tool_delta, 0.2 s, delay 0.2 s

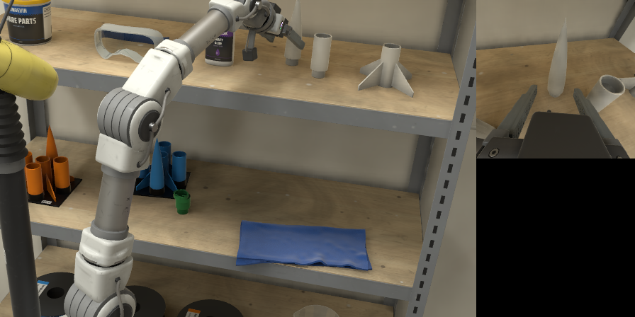R 132 439 1401, 45 54 72, 85 0 -53, 66. Camera 930, 3 47 88, 100 -6 0

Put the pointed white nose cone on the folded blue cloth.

R511500547500500500500
